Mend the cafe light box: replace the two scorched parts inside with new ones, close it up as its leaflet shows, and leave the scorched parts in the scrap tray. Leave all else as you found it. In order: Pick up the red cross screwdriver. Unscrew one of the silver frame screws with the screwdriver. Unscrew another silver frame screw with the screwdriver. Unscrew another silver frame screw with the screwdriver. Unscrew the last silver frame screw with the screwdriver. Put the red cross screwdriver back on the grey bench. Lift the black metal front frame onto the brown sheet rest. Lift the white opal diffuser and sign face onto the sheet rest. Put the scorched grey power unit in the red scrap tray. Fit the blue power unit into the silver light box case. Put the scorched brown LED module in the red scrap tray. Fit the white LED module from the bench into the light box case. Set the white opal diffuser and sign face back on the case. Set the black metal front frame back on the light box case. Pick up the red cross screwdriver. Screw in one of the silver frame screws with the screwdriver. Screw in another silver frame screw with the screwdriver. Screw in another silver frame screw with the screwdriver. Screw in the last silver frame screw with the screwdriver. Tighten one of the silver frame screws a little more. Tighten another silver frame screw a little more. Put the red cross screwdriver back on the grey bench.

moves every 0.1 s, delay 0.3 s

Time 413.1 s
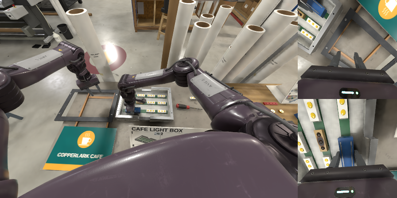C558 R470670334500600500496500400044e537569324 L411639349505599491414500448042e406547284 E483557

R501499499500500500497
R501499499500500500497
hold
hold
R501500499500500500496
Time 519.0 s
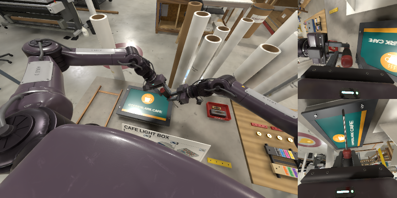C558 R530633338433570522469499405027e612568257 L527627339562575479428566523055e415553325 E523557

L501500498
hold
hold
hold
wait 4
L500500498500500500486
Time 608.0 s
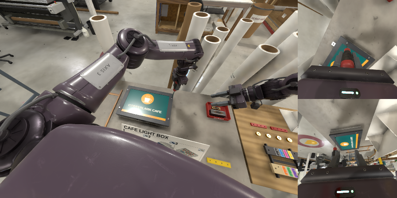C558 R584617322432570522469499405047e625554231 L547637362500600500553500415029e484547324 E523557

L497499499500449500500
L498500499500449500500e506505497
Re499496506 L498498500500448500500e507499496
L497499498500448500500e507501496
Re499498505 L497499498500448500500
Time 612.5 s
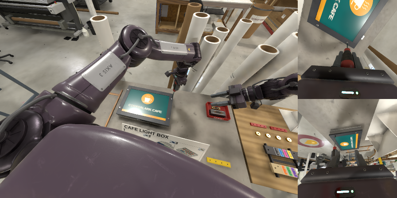C558 R585617323432570522469499405047e626554232 L546639363500600500499500600029e487543324 E523557

Re499499503 L499506499501553499500
L499506499501552499500e502504499
Re499503503 L499506498501552499500
L500504498500552499500e502504499
L499504498500553499500e501507500
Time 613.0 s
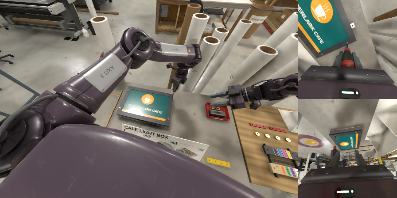C558 R585617323432571522469499405047e626554232 L547640363500600500583500556029e487544323 E523557

L499504498500552499500e500505500
L499504498499552499500e501505500
L499504498500552499500e501504499
L499504497500552499500e501503500
L498504498500553499500e501504500
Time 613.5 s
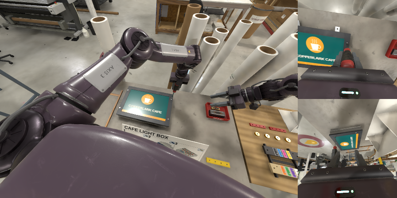C558 R585617323432571522469499405047e626555232 L547640363499600500593501463029e487543323 E523557

L498504498499552499500e501504500
L497504498499548499500e500506500
L498504498500543499500
L498503498500535499500e502504499
Re499500504 L498503498500528499500
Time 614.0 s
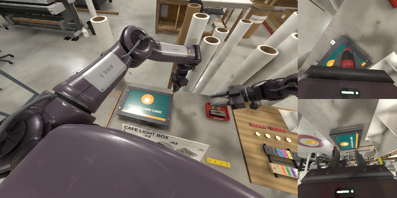C558 R585617323432571522469499405047e625555232 L546640362499600500513500401029e486543323 E523557

L498503499500520499500
L498503499500513500500
L499503499500507500500
hold
hold
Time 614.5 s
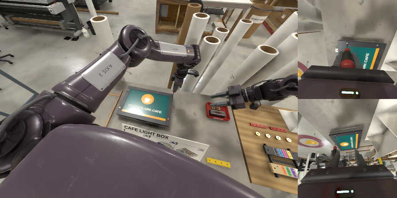C558 R585617323432570522469499405047e626555232 L546641362499600500467500406029e486543324 E523557

L498500499
L498498499
L497495499
L497492499
L497494498500496499500
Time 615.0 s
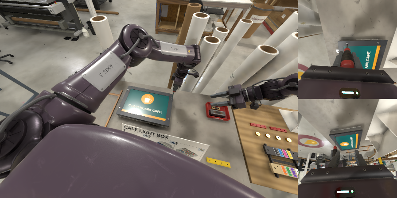C558 R585617323432570522469499405047e625555232 L546641362499600500465500406029e486543323 E523557

L498498497500490500500
L498500498500483500500
L499499499500477500500
L498499499500468500500
L498499498500461500500
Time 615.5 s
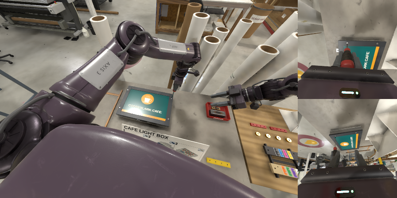C558 R584617322432570522469499405047e625555231 L546639362500600500475500403029e485542324 E523557

L498499499500455500500
L498499499500451500500
L498500498500449500500
L498500498500449500500e504507498
Re499500505 L498499499500449500500e505501497
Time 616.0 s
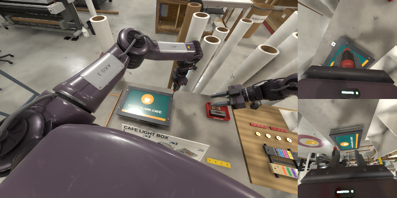C558 R584617322432570522469499405047e625555231 L546639362500600500545500410029e485548324 E523557

L497498499501449500500e506501497
Re499496506 L498498499501449500500
L497502499500448500500e506505497
Re499504505 L497501499500448499500e505501497
L497496500500449500500e505500497
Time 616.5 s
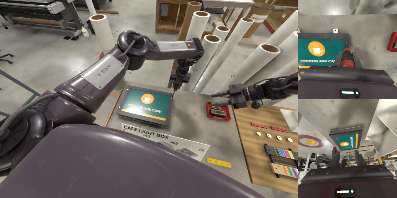C558 R584618322432570522469499405047e625554231 L547639362500600500600500496029e485550324 E523557

Re499497505 L496499499500449500500e506502497
L497500498500449500500e505503497
Re499497506 L497497499500448499500e505500497
L496499498500448500500e505504498
L496498499500448500500e505502497
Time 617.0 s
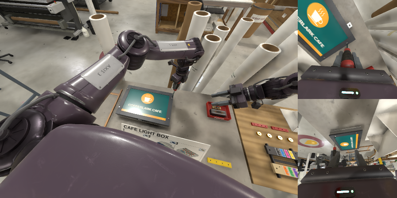C558 R584615322432570522469499405047e625554231 L546637362500600500566500575029e485547324 E523557

Re499500506 L496501497500449500500e505503497
L498498499500449499500e505501498
L497500498500449499500
L496501497500453500500e504504498
L496499498500458500500
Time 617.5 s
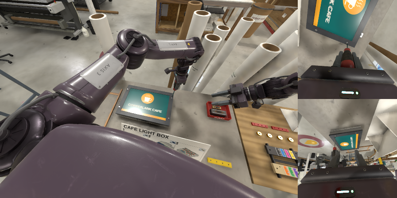C558 R584617322432570522469499405047e625555231 L546639362500600501465500594029e484549324 E523557

L498497498500465500500e505500497
Re499499505 L497499498500472500500
L497499498500481500500
L497499498500487499500
hold
